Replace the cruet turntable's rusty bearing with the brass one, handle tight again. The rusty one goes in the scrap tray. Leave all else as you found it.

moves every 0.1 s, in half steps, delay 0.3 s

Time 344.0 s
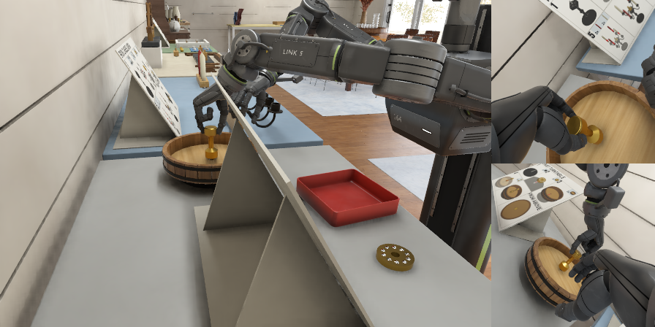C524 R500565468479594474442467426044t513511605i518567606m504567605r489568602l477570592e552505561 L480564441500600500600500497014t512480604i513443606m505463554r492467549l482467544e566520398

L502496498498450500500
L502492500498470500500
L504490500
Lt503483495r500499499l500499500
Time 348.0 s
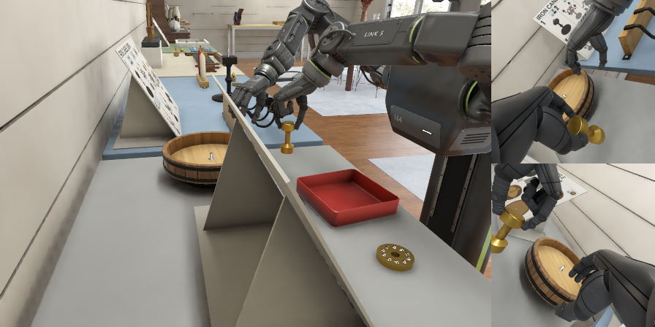C524 R500565467479594474442467426044t513511605i518567606m504567605r489568602l477570592e552505561 L524563443500600500598500481014t513480604i513444606m505462553r491464547l482464542e586511373

L504534502
L504530500
hold
L502508500
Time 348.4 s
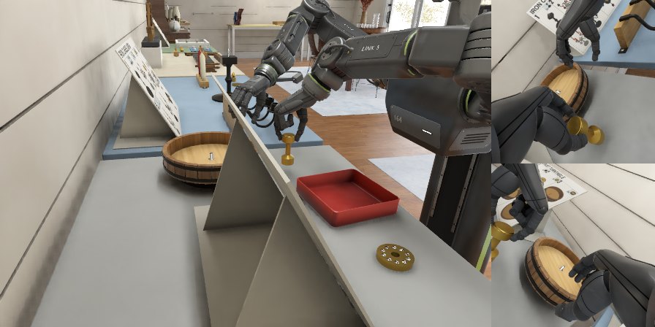C524 R500565467479594474442467426044t513511605i518567606m504567605r489568602l477570592e552505561 L524570443500600500598500481014t512480604i513444606m505462553r491464547l482464542e585514373

hold
hold
hold
hold
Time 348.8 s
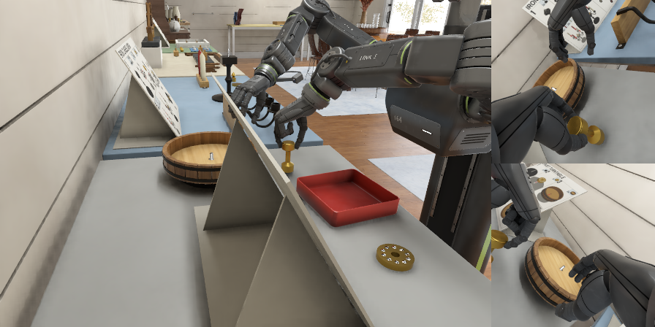C524 R500565467479594474442467426044t513511605i518567606m504567605r489568602l477570592e552505561 L524573443500600500598500481014t512480604i513444606m505462553r491464547l482464542e584516373

L502500500
L502502498
L502504498
hold
L502504500
hold
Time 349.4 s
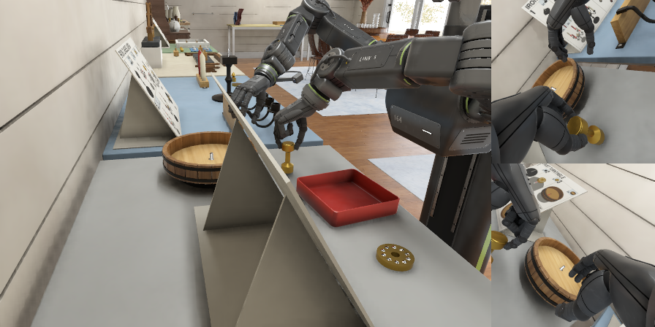C524 R500565467479594474442467426044t513511605i518567606m504567605r489568602l477570592e552505561 L524573443500600500598500481014t512480604i513444606m505462553r491464547l482464542e584516373

L502504502
L502504500
L502504502
L504504502
